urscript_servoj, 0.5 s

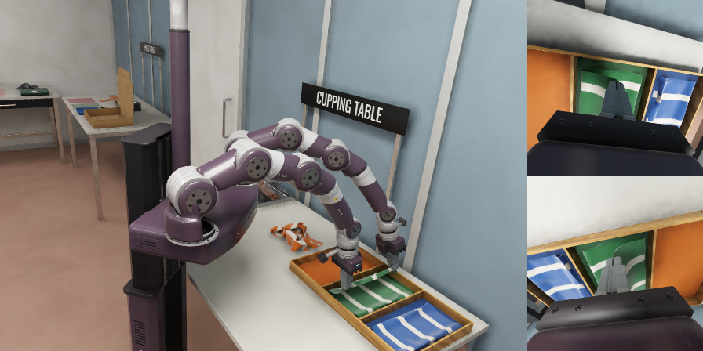R joints -41 66 29 49 0 29 -5, 453 151 94, 10 8 -99, -72 70 -1, 2. L joints 14 69 29 43 0 22 -148, 610 324 93, 28 7 -96, 70 -70 16, 2. Torso joints 873. Base. Camera 434 -992 885, -22 91 -36, 96 26 6
servoj([-0.7143, 1.1494, 0.4976, 0.8605, -0.0035, 0.5051, -0.0816]) # right
rq_move(250) # right
servoj([0.2397, 1.2054, 0.5045, 0.7474, 0.0028, 0.3846, -2.5789]) # left
rq_move(250) # left
set_torso([0.873])
set_base([0.000, 0.000, 0.0000])

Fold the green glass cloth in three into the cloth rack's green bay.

servoj([-0.6594, 1.2464, 0.4606, 0.7913, -0.0039, 0.5207, -0.1367]) # right
rq_move(255) # right
servoj([0.1997, 1.3280, 0.4557, 0.6562, 0.0058, 0.3505, -2.5469]) # left
rq_move(255) # left
set_base([0.000, 0.000, 0.0001])
